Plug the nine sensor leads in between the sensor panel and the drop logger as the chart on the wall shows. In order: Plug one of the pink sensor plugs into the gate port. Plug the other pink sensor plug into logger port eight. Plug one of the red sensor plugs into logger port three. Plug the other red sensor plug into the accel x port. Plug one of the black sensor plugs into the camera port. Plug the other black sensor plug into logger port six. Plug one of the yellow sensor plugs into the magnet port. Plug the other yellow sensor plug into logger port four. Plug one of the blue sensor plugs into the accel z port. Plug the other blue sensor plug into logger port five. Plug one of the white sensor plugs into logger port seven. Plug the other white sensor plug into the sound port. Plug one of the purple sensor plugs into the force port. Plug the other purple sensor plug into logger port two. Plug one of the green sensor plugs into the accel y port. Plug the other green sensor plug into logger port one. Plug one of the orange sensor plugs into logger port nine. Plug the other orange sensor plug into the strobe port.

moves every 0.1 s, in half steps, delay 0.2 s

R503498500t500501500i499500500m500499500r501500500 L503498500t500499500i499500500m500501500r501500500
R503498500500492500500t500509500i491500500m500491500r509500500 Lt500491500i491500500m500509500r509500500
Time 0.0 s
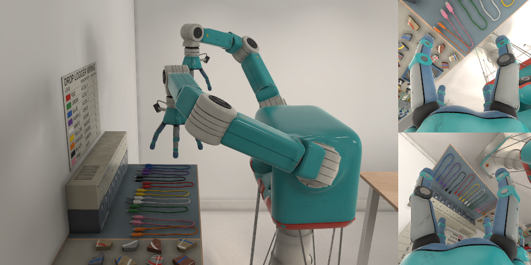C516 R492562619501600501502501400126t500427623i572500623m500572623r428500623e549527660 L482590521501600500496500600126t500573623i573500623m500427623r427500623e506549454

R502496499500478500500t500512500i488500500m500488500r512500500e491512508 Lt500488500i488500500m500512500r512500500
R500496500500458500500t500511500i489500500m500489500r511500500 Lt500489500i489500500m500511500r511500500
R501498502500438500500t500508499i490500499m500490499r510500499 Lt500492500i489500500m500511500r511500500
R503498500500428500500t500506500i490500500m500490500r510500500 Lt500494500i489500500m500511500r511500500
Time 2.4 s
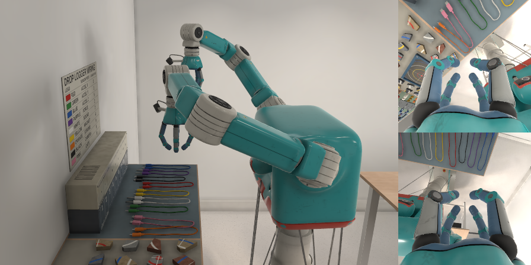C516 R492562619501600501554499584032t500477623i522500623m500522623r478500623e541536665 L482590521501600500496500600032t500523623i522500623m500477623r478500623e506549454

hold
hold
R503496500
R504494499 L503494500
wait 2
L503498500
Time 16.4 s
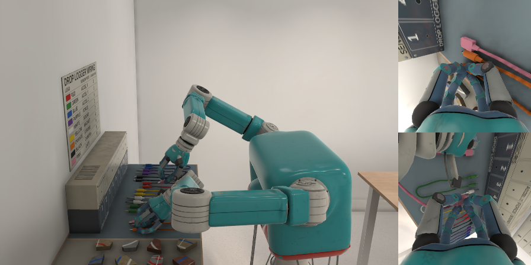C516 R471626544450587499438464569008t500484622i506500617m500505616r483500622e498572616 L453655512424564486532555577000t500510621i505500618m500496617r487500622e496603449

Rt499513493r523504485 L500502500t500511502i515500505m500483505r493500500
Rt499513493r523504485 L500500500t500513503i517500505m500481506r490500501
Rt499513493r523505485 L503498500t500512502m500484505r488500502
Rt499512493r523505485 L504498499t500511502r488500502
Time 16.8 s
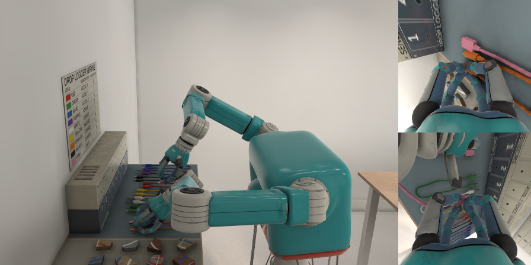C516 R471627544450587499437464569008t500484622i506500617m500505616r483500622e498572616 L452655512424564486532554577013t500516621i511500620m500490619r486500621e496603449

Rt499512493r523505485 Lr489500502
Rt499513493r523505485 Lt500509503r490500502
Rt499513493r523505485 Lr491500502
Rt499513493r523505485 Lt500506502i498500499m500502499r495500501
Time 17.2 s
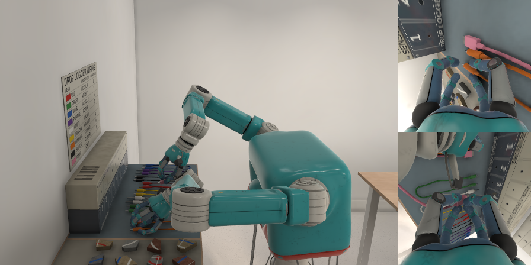C516 R471626544450587499438464569008t500484622i506500617m500505616r483500622e498572616 L452654512424564487532554578031t500522622i522500623m500478623r479500622e496603449

Rt499513493r523505485 Lt500499500i493500497m500507497r504500499
Rt499513494r523505485 Lt500494498i488500495m500512495r510500496
Rt499513494r523505485 Lt500492497i486500494m500514494r514500495
Rt499513494r523505485
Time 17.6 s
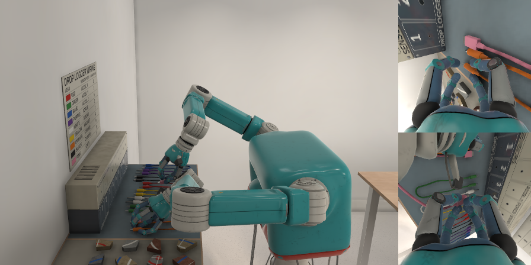C516 R471626544450587499438464570008t500484622i506500617m500505616r483500622e498572616 L452654512424564487532554578027t500521622i519500622m500481622r479500622e496603449

Rt499513493r523505485 Lt500500501i500500501m500500501r500500501
Rt499513493r523505485 Lt500505503i509500505m500491505r492500504
Rt499513493r523505485
Rt499513493r523505485 Lt500503502r495500502
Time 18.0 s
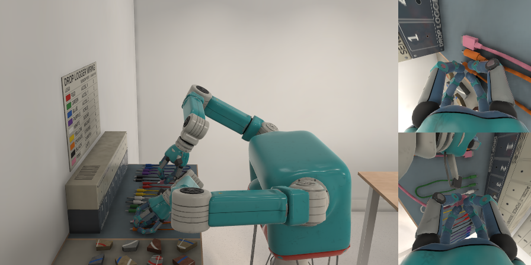C516 R471627544450587499437464569008t500484622i506500617m500505616r483500622e498572616 L453655512425564487532554578014t500517621i510500618m500490618r487500620e496603449

Rt499513493r523505485 Li502500501m500498501
Rt499513493r523505485 Lr498500501
Rt499513493r523505485
Rt499513493r523505485
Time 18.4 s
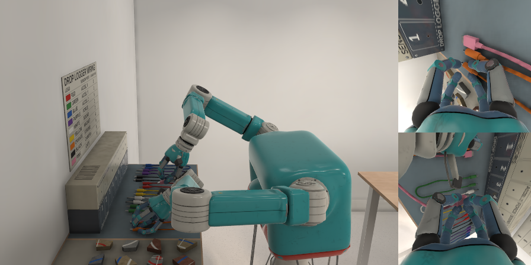C516 R471626544450587499438464569008t500484622i506500617m500505616r483500622e498572616 L453654512424564487532554578022t500518622i517500622m500482622r483500622e496603449

Rt499513493r523505485
Rt499513493r523505485 L500500494
Rt499513493r523505485 L497496479
Rt499513493r523505485 L496496467
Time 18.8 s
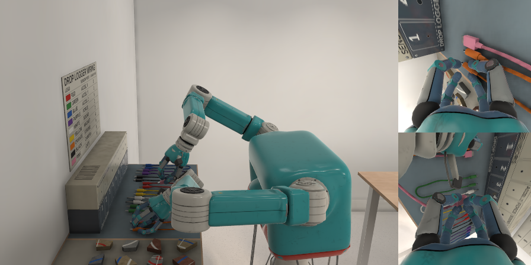C516 R471627544450587499437464570008t500484622i506500617m500505616r483500622e498572616 L453654512424564487533554578022t500518622i517500622m500483622r482500622e496603449

Rt499513493r523505485 L496502485
Rt499513493r523505485 L499510511t500496501i497500501m500503501r504500501
Rt499513493r523505485 L501512523t500491501r509500501
Rt499513493r523505485 L501512520t500496501i496500500m500504500r500500501
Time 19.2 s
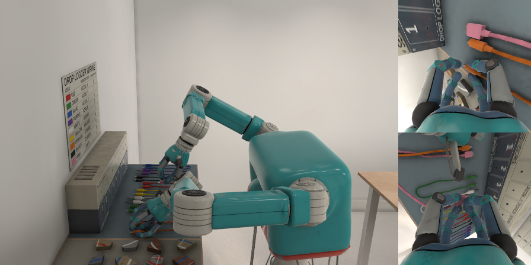C516 R471626544450587499437464569008t500484622i506500617m500505616r483500622e498572616 L451654508424564487532554578022t500518622i517500622m500483622r482500622e497603445

Rt499513493r523505485 L502512512t500505501i495500500m500505500r495500501
Rt499513493r523505485 Li495500500m500505500
Rt499513493r523505485 Lt500485492i481500489m500519489r521500489
Rt499513493r524505485 Lt500472483i467500472m500533472r536500473
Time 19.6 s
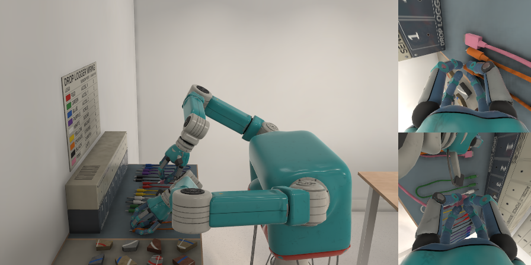C516 R471626544450587499438464569008t500484622i506500617m500505616r483500622e498572616 L451655511424563486532555577014t500514623i513500623m500487623r485500622e496603449

Rt499513493r524505485 Lt500465472i463500458m500537458r543500457
Rt499513493r524505485 Lt500467472i468500464m500533463r541500458
Rt499513493r524505485 Lt500468473i470500467m500532466
Rt499513493r524505485 Li470500469m500531468r540500460
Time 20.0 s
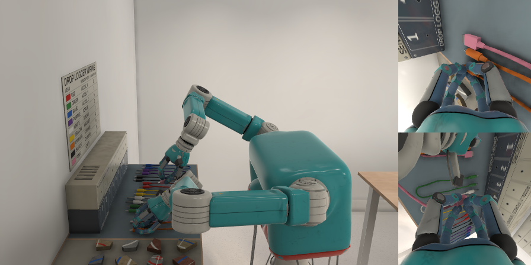C516 R471627544450587499438464569008t500484622i506500617m500505616r483500622e498572616 L452655511424564486532555577004t500512622i504500618m500495618r488500622e496603449

Rt499513493r524505485 Lt500469474
Rt499512493r524505485
Rt499512493r524505485
Rt499512493r524505485
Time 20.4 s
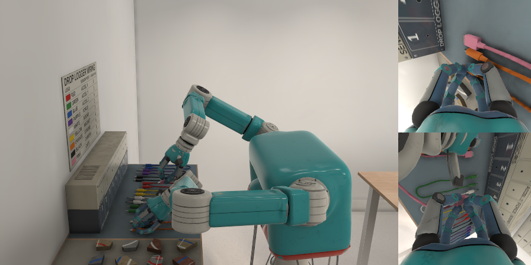C516 R471626544450587499438464569008t500484622i506500617m500505616r483500622e498572616 L451655511424564486532555577002t500510621i504500618m500495619r487500622e496603449

Rt499513494r523505485
Rt499513494r523505485 L500498500500500500500
Rt499512494r524505485
Rt499513493r524505485
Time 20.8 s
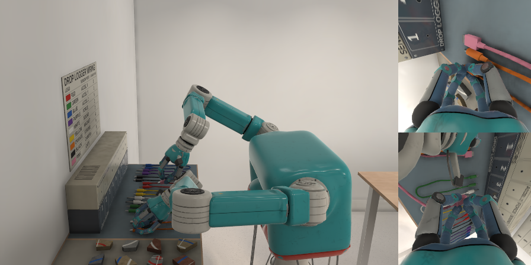C516 R471626544450587499438464569008t500484622i506500617m500505616r483500622e498572616 L452655511424564486532555577002t500510621i504500618m500495619r487500622e496603449

Rt499513493r524505485 Lt500471476
Rt499513493r523505485
Rt499513493r524505485
Rt499513493r524505485
Ri492500494m500493495 Li471500469m500530468
Li472500469m500528468
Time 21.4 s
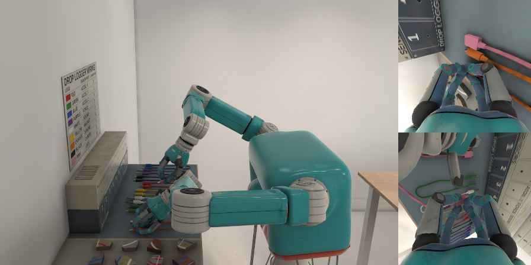C516 R471626544450587499438464570008t500484622i506500617m500505616r483500622e498572616 L451655511424564486532555577001t500510621i504500618m500495618r487500622e496603449

R501498504 Lt500478485i479500480m500522479r533500474
R501498520 L503504500t500493496i495500495m500506495r511500494
R500498537 L503508500502500499500t500501500i504500501m500497501r499500500
R501498544t499512494i491500495r524505485 Lt500502500i505500501m500495501r498500500
R501498538t499512494r524505485 L503508500t500503500i506500501m500494501r497500500
R500498521t499512494r524505485 L503506500t500503499i507500500m500493500r496500500
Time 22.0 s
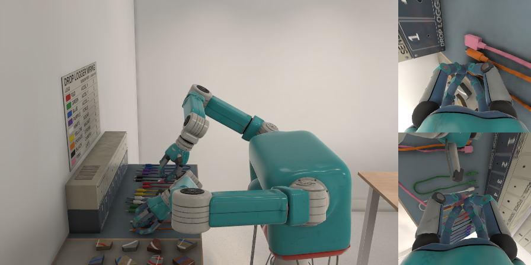C516 R471627548450587499438464570008t500484622i507500617m500505616r483500622e499572621 L451655512424564487532554578005t500511622i506500618m500493618r486500623e496603449

Rt499513494r524505485 L503498500t500507501i510500503m500490503r492500501
Rt499513494r524505485 L506476500t500509501i510500504m500491503r491500501
Rt499513494r524505485 L507456499t500504502i505500505m500496504r496500502
Rt499513493r524505485 L513448497501502502500t500502501i502500503m500499502r498500501
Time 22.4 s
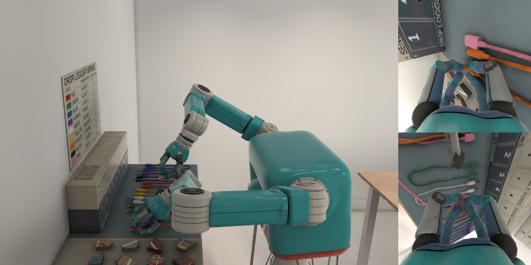C516 R471627553450587499437465569008t500484622i506500617m500505616r483500622e500573626 L451654511425565487533554578020t500517622i515500620m500484620r482500622e496602448

Rt499513493r524505485 L520456493500506500500i499500501m500501501
Rt499513493r524505485 L522464492498506501500t500499500i500500499m500499500r502500500
Rt499513493r524505485 L522472495498506501500t500484493i480500489m500519490r522500489
Rt499513493r524505485 L515484496t500495500i498500500m500503500r505500500
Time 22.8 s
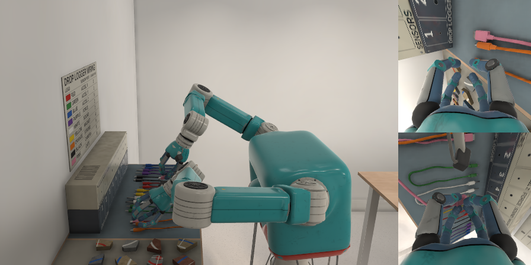C516 R471627553450587499437465569008t500484622i506500617m500505616r483500622e500572626 L454646511425565489534554577026t500521623i519500623m500481623r479500623e497598446

Rt499513493r524505485 Lt500492496i489500495m500512494r512500494
Rt499513493r524505485 L503496500t500485490i479500485m500522485r521500485
Rt499513493r524505484 Lt500497499i496500499m500504499r504500499
Rt499513493r524505484 Lt500492496i489500493m500512493r512500493
